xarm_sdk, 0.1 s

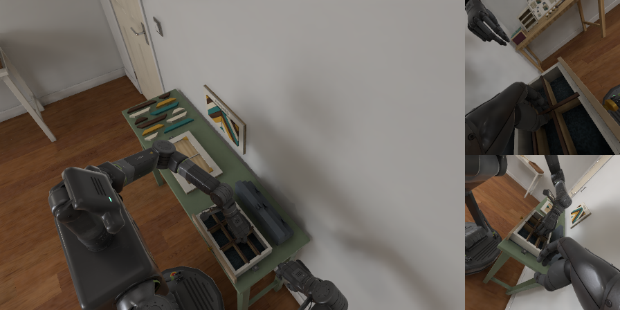R 400 -300 175, 0 10 -99, -1 99 10, 19, tips 15 30 124, 24 64 125, 6 64 126, -10 40 65, -21 39 59. L 379 -43 52, 0 -3 -100, -9 100 -3, 3, tips 14 -37 125, 24 -54 126, 6 -56 125, -10 -41 60, -22 -40 55. Base. Camera 123 -425 1185, 34 52 -78, 83 -56 -2
right.set_servo_cartesian([400.3, -299.7, 175.0, 174.2, -0.1, -179.7])
right.set_gripper_position(165)
right.move_thumb(14.8, 30.1, 124.3)
right.move_index(23.7, 63.7, 124.9)
right.move_middle(6.3, 63.7, 125.5)
right.move_ring(-10.1, 40.1, 65.5)
right.move_little(-21.5, 39.0, 59.3)
left.set_servo_cartesian([379.3, -43.4, 52.2, -178.5, -0.2, -175.1])
left.set_gripper_position(24)
left.move_thumb(14.2, -37.4, 124.8)
left.move_index(23.9, -54.2, 125.6)
left.move_middle(5.8, -56.1, 125.0)
left.move_ring(-9.9, -41.3, 59.8)
left.move_little(-21.7, -40.2, 54.5)
base.move(0.0, 0.0, 0.0)

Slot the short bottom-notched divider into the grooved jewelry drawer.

right.set_gripper_position(166)
right.move_thumb(14.9, 30.3, 124.3)
right.move_middle(6.3, 63.8, 125.5)
right.move_ring(-10.2, 40.2, 65.6)
right.move_little(-21.0, 39.4, 59.4)
left.set_servo_cartesian([379.2, -43.3, 55.2, -178.5, -0.2, -175.1])
left.set_gripper_position(41)
left.move_thumb(14.2, -35.8, 124.9)
left.move_index(23.9, -55.7, 125.6)
left.move_middle(5.8, -57.5, 125.1)
left.move_ring(-10.0, -41.5, 59.5)
left.move_little(-21.4, -40.2, 54.5)
base.move(-0.1, 0.1, 0.0)
